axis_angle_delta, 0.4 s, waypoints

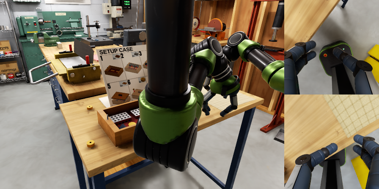R 583 -76 80, 2 0 -100, -2 -100 0, 31, tips 0 3 139, 12 51 147, -12 51 147. L 406 -32 90, 17 -9 -98, -42 -91 1, 33, tips 0 11 146, 12 -39 147, -12 -39 147. Base. Camera -178 260 427, 91 -2 -41, -2 -100 0

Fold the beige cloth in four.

right position: 0.0 0.2 0.0; rotation: -0.01 0.47 -0.88 2.0; gripper: 3.1; thumb: 0.0 0.1 -0.1; index: 0.0 0.0 0.0; middle: 0.0 0.1 0.0
left position: -0.3 -3.2 -1.1; rotation: 0.12 0.43 0.90 24.6; gripper: 3.3; thumb: 0.0 0.0 0.0; index: 0.0 0.0 0.0; middle: 0.0 0.1 0.1
base: 0.0 0.0 0.0
